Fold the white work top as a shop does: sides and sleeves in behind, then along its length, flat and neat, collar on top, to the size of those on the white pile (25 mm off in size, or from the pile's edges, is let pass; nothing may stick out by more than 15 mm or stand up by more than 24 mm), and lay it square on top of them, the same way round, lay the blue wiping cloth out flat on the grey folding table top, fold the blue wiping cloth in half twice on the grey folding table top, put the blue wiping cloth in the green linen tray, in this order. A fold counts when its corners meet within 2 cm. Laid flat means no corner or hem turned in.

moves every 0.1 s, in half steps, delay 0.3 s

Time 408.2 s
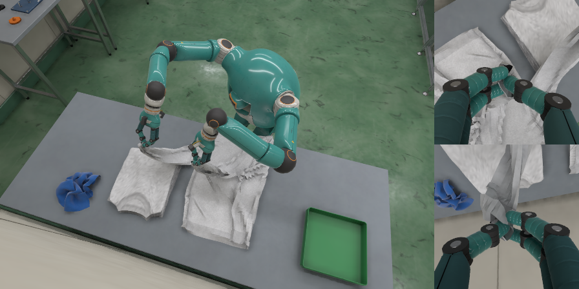C562 R424728370469581450586501449000t500495643i512506646m488505645e442699472 L478727351465591477439496579000t500505643i512494645m488493645e560710340

hold
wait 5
L504502499503492501500
L509502499506484501500
L516504499508476502500
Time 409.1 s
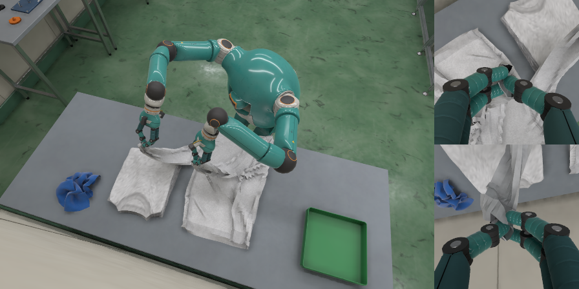C562 R424728370469581450586501449000t500495643i512506646m488505645e442699472 L478727351465591477439496579000t500505643i512494645m488493645e560709340

L521506498511470502500e519488499
L521508498513466501500e523478502
L521506498513464501500
L521506498514466503500
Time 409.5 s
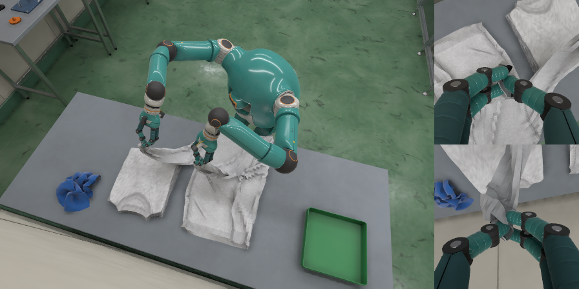C562 R424728370469581450586501449000t500495643i512506646m488505645e442699472 L480728351467592477429492570000t500505643i512494645m488493645e561709340

L521508495514466503500
L521508495513466501500
L521508498513466501500
L522506500513466501500
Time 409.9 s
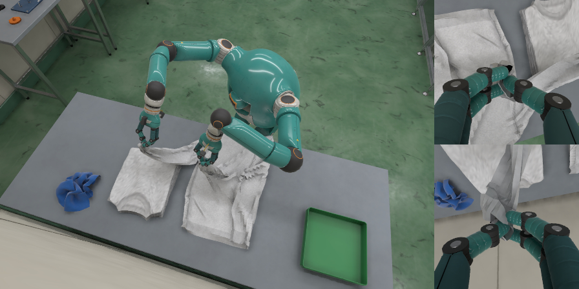C562 R424728370469581450586501449000t500495643i512506646m488505645e442699472 L485729350471593478414484548000t500505643i512494645m488493645e565707340

L522506497513466501500
L522508497513466501500
L521510498513464501500
L517512496513464501500
